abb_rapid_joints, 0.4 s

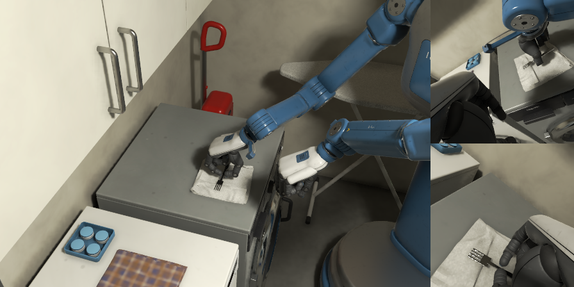R joints 17 26 -24 103 -3 -95 67, 712 -337 875, -1 0 -100, 70 -71 -1, 0, tips 26 51 154, 26 80 157, 9 64 89, -15 61 79, -31 60 72. L joints 102 17 -128 117 37 -49 98, 611 -66 987, -1 1 -100, -87 50 1, 20, tips 22 -37 176, 22 -96 178, 9 -62 105, -14 -57 93, -30 -55 85. Torso joints 525. Camera 1300 740 2044, -35 -68 -64, -89 46 0
T_ROB_R: MoveAbsJ [17.2,26.1,-23.8,103.4,-3.4,-94.6,66.8], vmax, fine, tool0;
T_ROB_R: g_MoveTo 0.0;
T_ROB_R: Set_thumb [25.7,50.9,154.4];
T_ROB_R: Set_index [25.7,80.2,157.3];
T_ROB_R: Set_middle [9.2,64.2,89.4];
T_ROB_R: Set_ring [-14.7,61.2,79.2];
T_ROB_R: Set_little [-31.3,59.6,71.9];
T_ROB_L: MoveAbsJ [101.6,17.0,-128.4,116.6,37.1,-49.1,98.0], vmax, fine, tool0;
T_ROB_L: g_MoveTo 20.1;
T_ROB_L: Set_thumb [21.7,-37.4,176.3];
T_ROB_L: Set_index [21.9,-95.7,177.7];
T_ROB_L: Set_middle [8.8,-61.9,105.4];
T_ROB_L: Set_ring [-13.8,-56.8,93.4];
T_ROB_L: Set_little [-30.4,-55.5,84.6];
Set_torso [525.3];

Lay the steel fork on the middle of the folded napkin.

T_ROB_R: MoveAbsJ [17.1,25.8,-23.9,103.0,-3.6,-94.4,67.0], vmax, fine, tool0;
T_ROB_R: g_MoveTo 0.6;
T_ROB_R: Set_thumb [26.1,55.4,152.4];
T_ROB_R: Set_index [26.8,76.4,154.9];
T_ROB_R: Set_middle [9.2,63.6,89.7];
T_ROB_R: Set_ring [-14.6,61.0,79.2];
T_ROB_R: Set_little [-30.4,59.2,72.4];
T_ROB_L: g_MoveTo 20.5;
T_ROB_L: Set_index [21.7,-95.3,177.7];
T_ROB_L: Set_middle [8.7,-62.1,105.7];
T_ROB_L: Set_little [-29.9,-55.5,84.1];
